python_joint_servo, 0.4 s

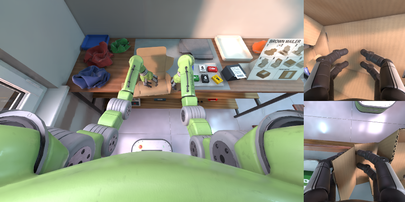R joints 0 6 44 56 50 -135 -45, 553 -197 35, 0 -1 -100, -10 99 -1, 12, tips 18 -15 145, 18 14 145, -18 13 144, -18 -15 144. L joints -11 18 33 47 61 -112 -39, 586 -9 26, 1 -42 -91, -1 91 -42, 29, tips 18 22 146, 18 -23 147, -18 -23 147, -18 24 146. Torso joints 698. Base. Head 0 64. Camera 93 0 724, 44 0 -90, 0 -100 0
right.servo_j([-0.006, 0.108, 0.766, 0.975, 0.869, -2.353, -0.790])
right.gripper.move(0.012)
right.move_thumb(0.018, -0.015, 0.145)
right.move_index(0.018, 0.014, 0.145)
right.move_middle(-0.018, 0.013, 0.144)
right.move_ring(-0.018, -0.015, 0.144)
left.servo_j([-0.199, 0.316, 0.580, 0.814, 1.059, -1.960, -0.683])
left.gripper.move(0.029)
left.move_thumb(0.018, 0.022, 0.146)
left.move_index(0.018, -0.023, 0.147)
left.move_middle(-0.018, -0.023, 0.147)
left.move_ring(-0.018, 0.024, 0.146)
torso.move(0.698)
base.move(0.000, 0.000, 0.000)
head.move(0.001, 1.116)

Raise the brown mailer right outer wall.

right.servo_j([0.136, 0.153, 0.776, 0.865, 1.159, -2.349, -0.862])
right.gripper.move(0.022)
right.move_thumb(0.018, -0.020, 0.146)
right.move_index(0.018, 0.019, 0.146)
right.move_middle(-0.018, 0.019, 0.146)
right.move_ring(-0.018, -0.020, 0.146)
left.servo_j([-0.199, 0.312, 0.561, 0.815, 1.051, -1.933, -0.705])
left.gripper.move(0.042)
left.move_thumb(0.017, 0.034, 0.149)
left.move_ring(-0.018, 0.026, 0.147)
